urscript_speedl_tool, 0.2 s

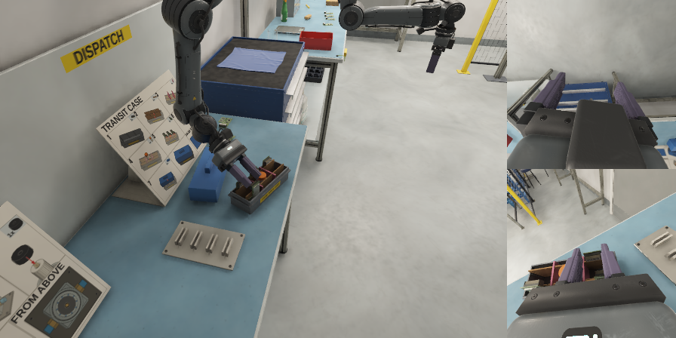R -9 607 692, 69 50 -52, -61 2 -79, 36. L 746 496 1277, 0 100 0, -50 0 -86, 94. Base. Camera 708, 0 64 77, 100 1 0

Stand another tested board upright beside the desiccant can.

speedl(in_tool([0.052, -0.003, -0.027, 0.00, 0.00, 0.00]), a=5) # right
rq_move(157) # right
speedl(in_tool([0.000, 0.000, 0.000, 0.00, 0.00, 0.00]), a=5) # left
rq_move(0) # left
set_base([0.000, 0.000, 0.00])
